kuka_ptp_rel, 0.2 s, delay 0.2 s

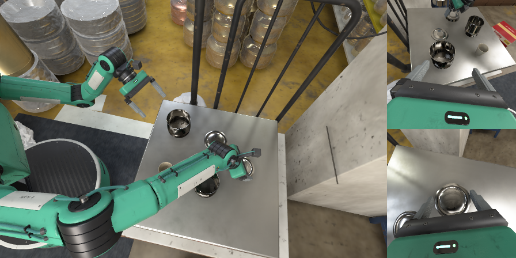R joints -61 140 31 62 106 -38 -141, 821 -542 201, 54 -22 -81, -35 -94 2, 92. L joints 57 -11 -29 90 43 -93 168, 637 -167 300, 29 -71 -64, -93 -38 -1, 110. Torso joints 235. Camera 493 -628 928, 30 39 -87, 83 -55 4

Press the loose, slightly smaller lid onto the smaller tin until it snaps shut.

R: PTP_REL {A1 7.92, A2 -1.31, A3 -4.08, A4 7.55, A5 -1.74, A6 -1.45, A7 4.24}
R: GRIP(82.0)
L: PTP_REL {A1 0.08, A2 -0.04, A3 0.02, A4 -0.07, A5 0.01, A6 -0.03, A7 0.01}
